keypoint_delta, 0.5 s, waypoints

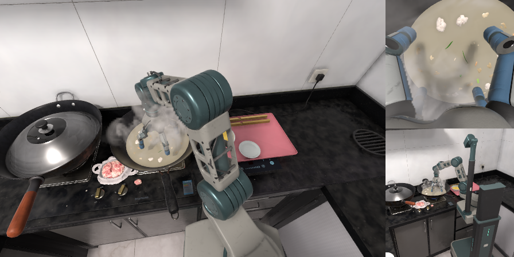R -148 604 474, 0 100 0, -49 -1 87, 146, tips 0 -82 158, 83 0 158, 0 83 158, -83 0 158. Base. Head 2 49. Camera 756, 0 75 66, 100 0 0

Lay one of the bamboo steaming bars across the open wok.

R582469530495500543508501456t500521500i479500500m500479500r519500500 B500500500 E501500
